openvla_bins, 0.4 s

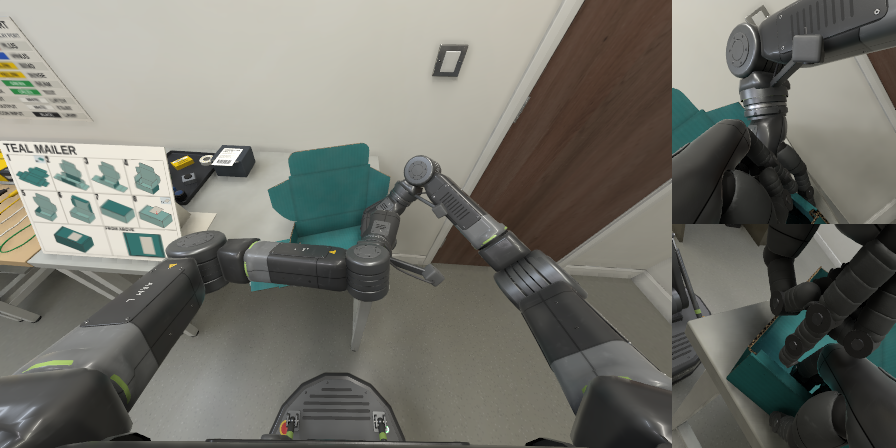R 121 47 643, 5 65 76, -93 31 -21, 3, tips 15 39 123, 20 59 124, 5 57 123, -12 55 121, -27 59 109. L 129 30 557, 20 27 94, -24 95 -21, 0, tips 21 -44 80, 18 -47 124, 7 -43 75, -10 -40 67, -22 -39 60. Base. Camera 1383, 0 -67 -75

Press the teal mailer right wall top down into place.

128 128 128 128 128 128 0 128 128 128 128 128 128 128 128 128 128 128 128 128 128 128 128 130 130 128 128 128 0 128 128 128 128 128 128 128 128 128 128 128 128 128 128 128 128 128 128
